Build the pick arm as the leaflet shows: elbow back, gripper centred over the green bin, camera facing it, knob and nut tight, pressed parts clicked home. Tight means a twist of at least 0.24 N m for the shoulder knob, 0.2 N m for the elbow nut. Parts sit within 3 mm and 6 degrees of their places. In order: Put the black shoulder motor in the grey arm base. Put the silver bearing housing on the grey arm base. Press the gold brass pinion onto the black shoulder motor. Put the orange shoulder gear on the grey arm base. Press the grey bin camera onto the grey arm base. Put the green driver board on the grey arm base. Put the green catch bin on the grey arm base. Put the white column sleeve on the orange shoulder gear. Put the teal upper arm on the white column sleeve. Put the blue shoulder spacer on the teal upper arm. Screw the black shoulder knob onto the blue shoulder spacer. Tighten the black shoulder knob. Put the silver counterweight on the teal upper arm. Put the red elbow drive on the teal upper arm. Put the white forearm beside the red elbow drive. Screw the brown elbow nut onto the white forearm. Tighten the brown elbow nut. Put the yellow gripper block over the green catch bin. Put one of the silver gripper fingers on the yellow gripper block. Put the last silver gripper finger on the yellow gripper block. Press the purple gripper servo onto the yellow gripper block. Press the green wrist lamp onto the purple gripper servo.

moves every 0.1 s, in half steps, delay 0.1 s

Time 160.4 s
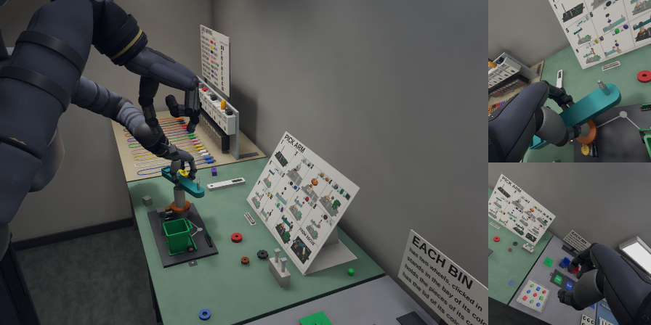C528 R473560390500600500593500537023t514521624i515574625m506543574r490540566l479539559e429563324 L453659514500600499429499430030t515476624i523431626m506431625r490457556l478458551e392616565

L498508500
L498508500
L498510500
L498512500e502498501
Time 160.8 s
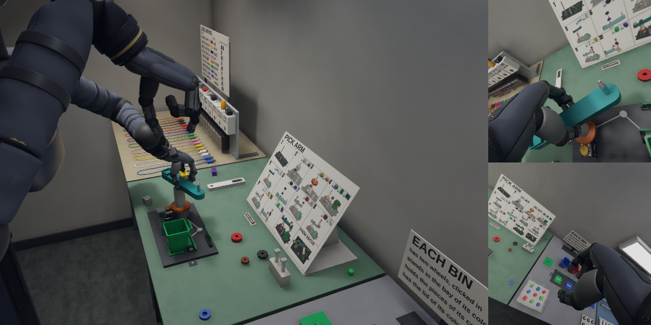C528 R473560390500600500593500537023t514521624i515574625m506543574r490540566l479539559e429563324 L453661514500600499429500430030t515476624i523431626m506431625r490457556l478458551e392616565

L498512500
L498512500
L498512499
L498512499
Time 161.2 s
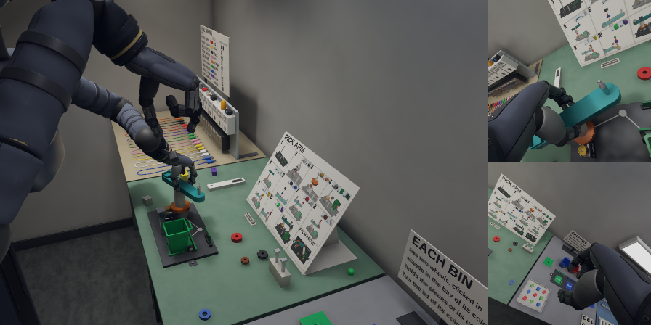C528 R474560390500600500593500537023t514521624i515574625m506543574r490540566l479539559e429563324 L453664514500600499429500430030t515476624i523431626m506431625r490457556l478458551e392616565

L498512499
L500498500t502471490i498515495
L498498500
hold
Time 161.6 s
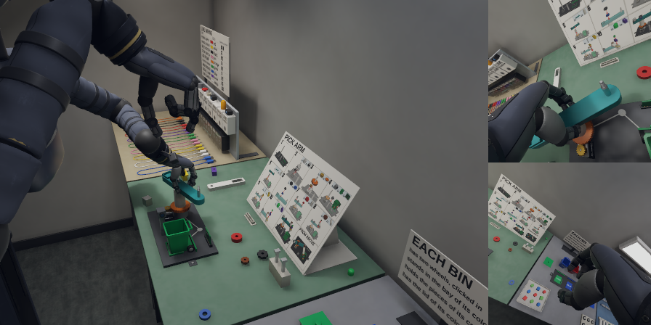C528 R473560390500600500593500537023t514521624i515574625m506543574r490540566l479539559e429563324 L453664514500600500429500430030t514476624i523431625m506431625r490457556l478458551e392617564

hold
hold
hold
Lt502475492i499513497m500512496
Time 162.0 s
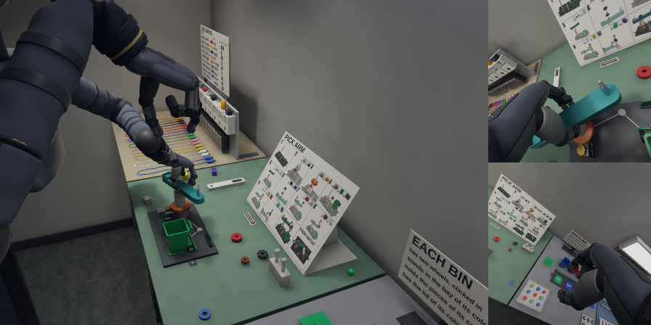C528 R473560390500600500593500537023t514521624i515574625m506543574r490540566l479539559e429563324 L453664513500600499429500430030t514476624i523431625m506431625r490457556l478458551e391617564

L498502500t501489498i500506499m500505499
Lt500501500i500499500m500499500
Lt500502500i499498500m499498500
Lt500503500i499497500m500497500
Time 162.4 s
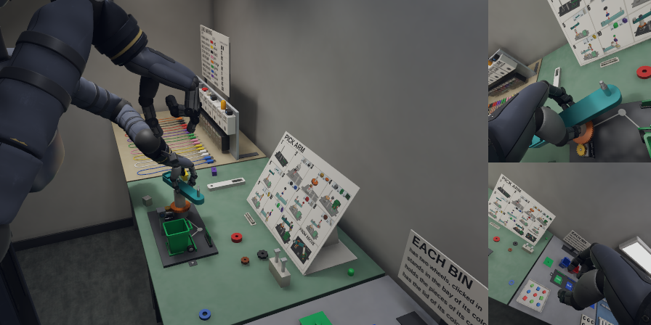C528 R473560390500600500593500537023t514521624i515574625m506543574r490540566l479539559e429563324 L453664513500600500429500430033t515477624i524430626m507429625r490457556l478458551e391617564

Lt500504500i500496500m500497500
Lt500510500i500490500m500490500r500500503l501502502
Li500492500m500492500r500501504l501503503
Li500494500r500502507l501502505
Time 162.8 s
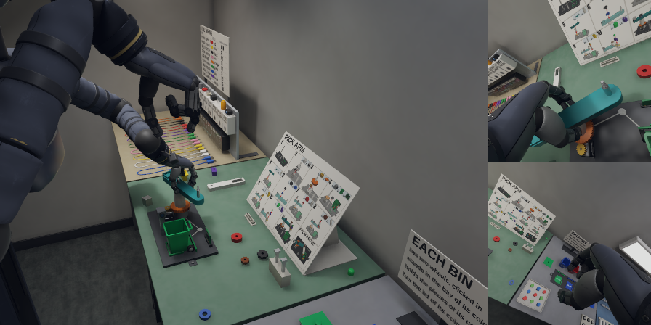C528 R473560390500600500593500537023t514521624i515574625m506543574r490540566l479539559e429563324 L453665514500600499429499430047t514484624i523422626m507422625r490458557l479459552e391617564

Ll500501503
L500496502t501500500r500499504l500500502
L502478501r500500502l500500502
L504452499r500500502
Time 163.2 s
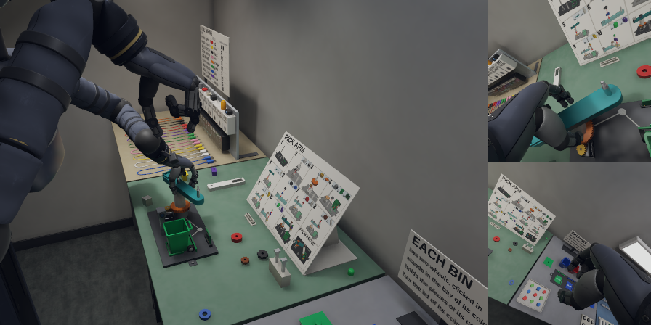C528 R473560390500600500593500537023t514521624i515574625m506543574r490540566l479539559e429563324 L453664514500600500429499430054t515488624i523419626m507419625r490459563l478461556e392616565

L505426495500502500500r500501502
L504412491500506500500l500500502
L510420473498514500500e538478497
L517438449494524499500e546484485
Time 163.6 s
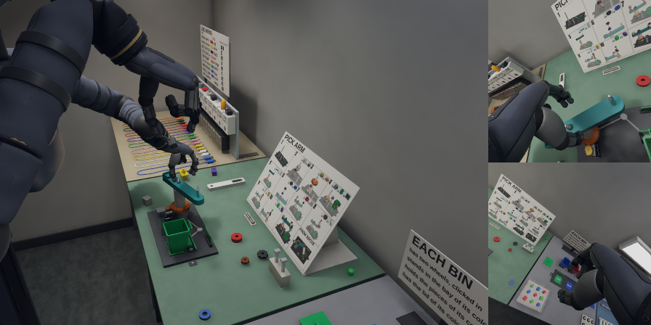C528 R473560390500600500593500537023t514521624i515574625m506543574r490540566l479539559e429563324 L454647512500600499427500432054t515488624i523419626m507419625r490459566l478461558e398612565

L522468427492530500500l501500501e545498473
L523496414492534500500
L525516408491534498500
L525528408491534498500
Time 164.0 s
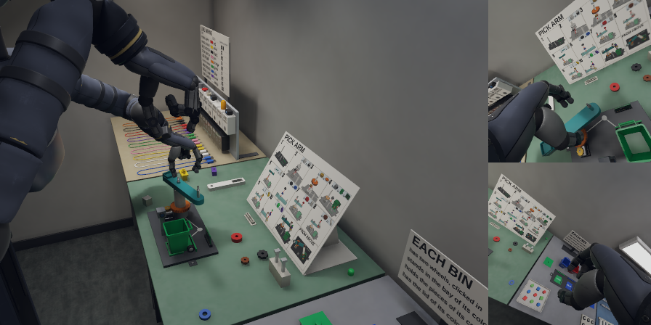C528 R473560390500600500593500537023t514521624i515574625m506543574r490540566l479539559e429563324 L459642495499600494413496451054t515488624i523419626m507419625r490459566l479461559e407614557

L523540406489534498500
L521548407489534498500e522520462
L517548408489536498500
L517542408491536498500
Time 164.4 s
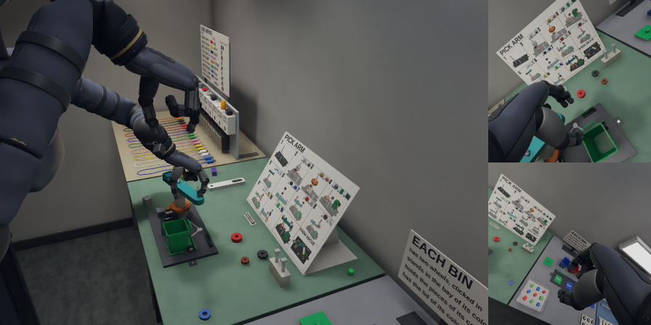C528 R473560390500600500593500537023t514521624i515574625m506543574r490540566l479539559e429563324 L464651474498599487403494476054t515488624i523419626m507419625r490459566l479461559e412618548

L518544409491534498500
L520548411489534498500
L524550412489534498500e519510459
L527552413489534498500
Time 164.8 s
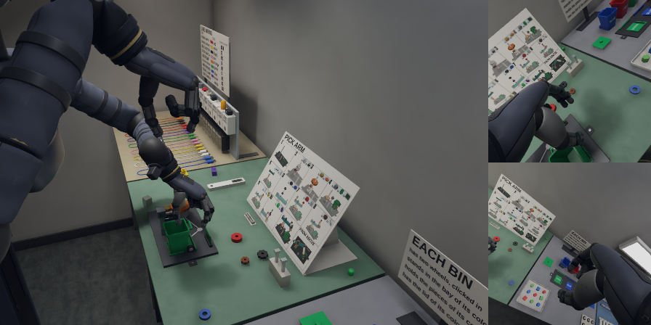C528 R473560390500600500593500537023t514521624i515574625m506543574r490540566l479539559e429563324 L468661454494598482400494503054t515488624i523419626m507419625r490459566l479461559e417622537

L528550411489534496500
L526550410489534498500
L523548408489534498500
L523550408489534498500e527498432
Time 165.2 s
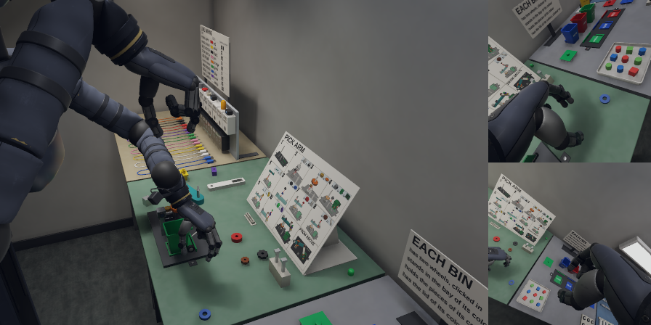C528 R473560390500600500593500537023t514521624i515574625m506543574r490540566l479539559e429563324 L474673431488597477405496532054t515488624i523419626m507419625r490459566l479461559e421624524

L523554416491532498500e525494430
L524556427491528498500e518496428
L517556449493520497500e508502440
L508554471495512497500e499506459
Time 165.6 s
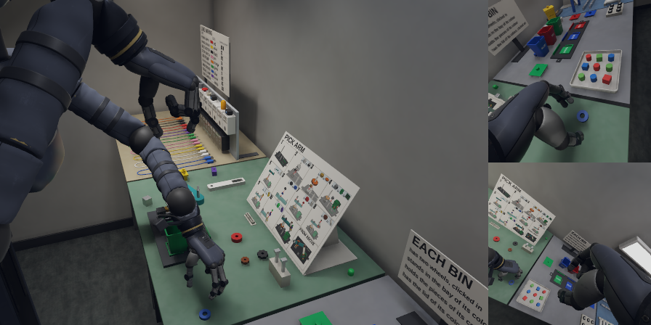C528 R473560390500600500593500537023t514521624i515574625m506543574r490540566l479539559e429563324 L478683416484595475414499551054t515488624i523419626m507419625r490459566l479461559e426622509

L502536489
L500514500
hold
L500500502
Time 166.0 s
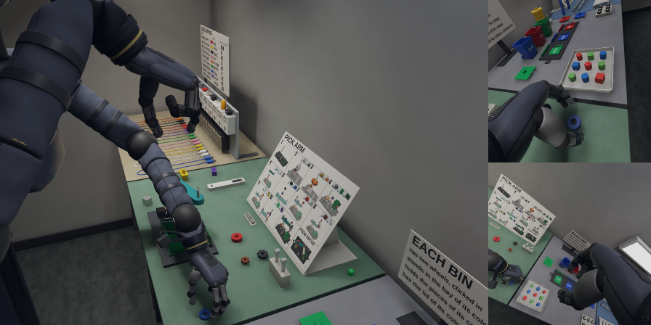C528 R473560390500600500593500537023t514521624i515574625m506543574r490540566l479539559e429563324 L478689414484595474416500554054t515488624i523419626m507419625r490459566l479461559e425623506

L500500500
Lt500502500i500497500m500502499
Lt500508501i498490501m499516491
Lt500517500i495482500m498532474
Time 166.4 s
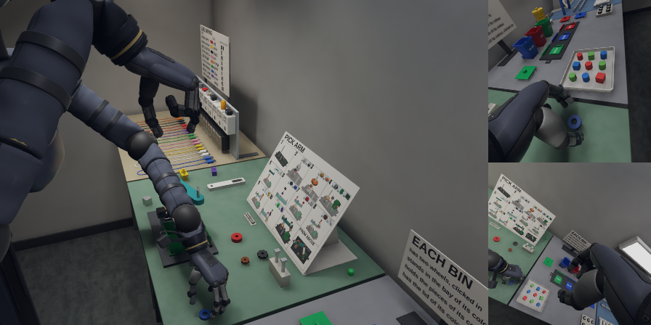C528 R473560390500600500593500537023t514521624i515574625m506543574r490540566l479539559e429563324 L478689413484595474416501554055t515490625i523415626m506424623r490459566l479461559e425623506

Lt500521499i494480498m500533457
Lt500517498i496486497m498521464
Lm501507476
Li497497499m501501491
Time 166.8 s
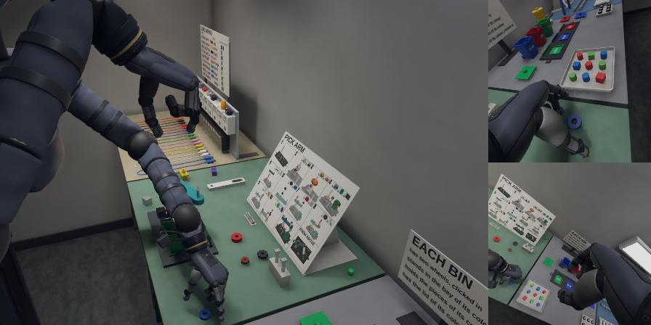C528 R473560390500600500593500537023t514521624i515574625m506543574r490540566l479539559e429563324 L478689414484595474416501554070t515511623i518395624m505457580r490459566l479461559e425623506

Lm501500495
hold
Lt500498501i499503501
Lt500490501i499511502
Lt500489501i500511501
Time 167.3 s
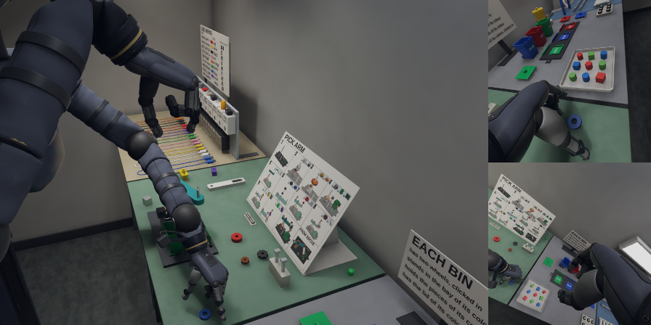C528 R473560390500600500593500537023t514521624i515574625m506543574r490540566l479539559e429563324 L478689414484595474416501554070t515511623i515395624m506456575r490459566l479461559e425623506

Lt500487501i500512501
Li500511492
Li500513486
Li501512483
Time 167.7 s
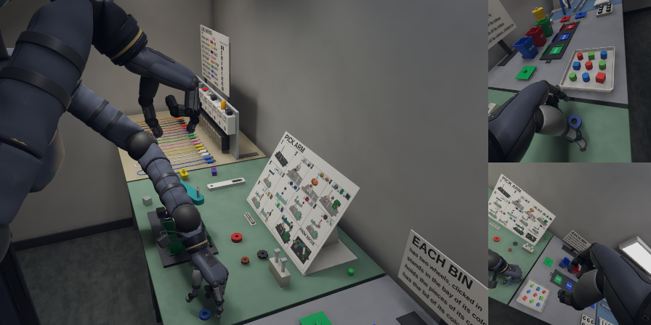C528 R473560390500600500593500537023t514521624i515574625m506543574r490540566l479539559e429563324 L478689414484595474416501554044t515496627i515416619m506456575r490459566l479461559e425623506

Lt500501497i500503492
Lt500496494i501503495
Lt500491487
Lt501488483
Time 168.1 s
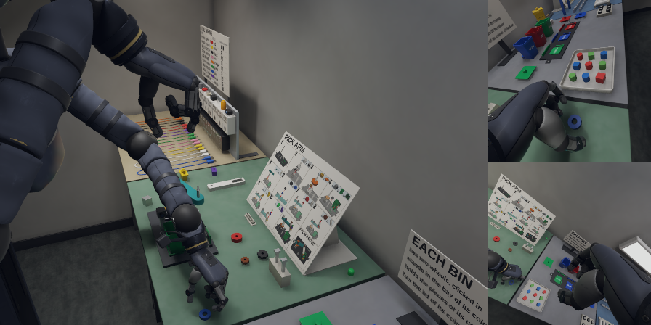C528 R473560390500600500593500537023t514521624i515574625m506543574r490540566l479539559e429563324 L478689414484595474416501554039t516494622i516422609m506456575r490459566l479461559e425623506

Lt501491489i500501499
Lt500492501i501509498m500500498r500500499l500500499
Lt500500499i500501500m500500499r500501500l500500501
Lt500496497i501504499m500500499r500500499l500500499
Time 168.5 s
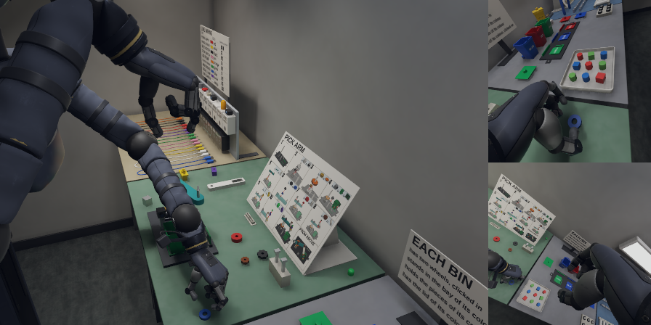C528 R473560390500600500593500537023t514521624i515574625m506543574r490540566l479539559e429563324 L478689414484595474416501554024t516482611i517428606m506456574r490460565l479461559e425623506

Lt500501495i499495501m500500501r500500501l500500501
hold
L500510500
L500524502500500502500
